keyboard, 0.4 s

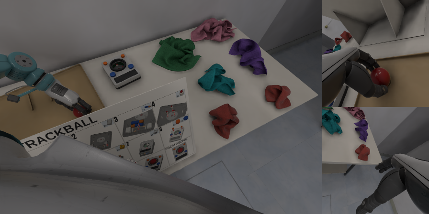R 499 380 105, 0 100 0, 34 0 94, 96, tips 15 -12 123, 21 106 124, 4 106 125. L -324 526 287, 1 100 -1, -96 2 26, 46, tips 15 -16 124, 24 -76 125, 6 -76 125. Base. Head 20 60. Camera 569, 0 87 50, 100 0 0

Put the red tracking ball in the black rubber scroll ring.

L> d3 r18 w7 q3 x15 middle 0 2 0
